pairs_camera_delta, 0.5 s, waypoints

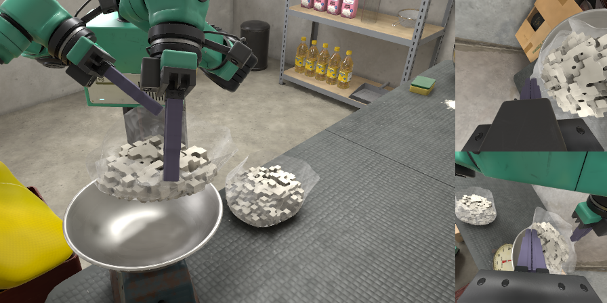R -113 -68 641, 78 62 9, 5 9 -99, 0. L -69 24 502, -3 100 -7, -26 6 96, 0. Camera 644, 1 -83 -55

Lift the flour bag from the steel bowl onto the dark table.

R: position x=+135 y=+3 z=+15 rotation rx=-27.3 ry=-12.8 rz=-0.3 grip=-1 | L: position x=+202 y=-8 z=+31 rotation rx=+1.9 ry=-17.1 rz=-26.4 grip=-1
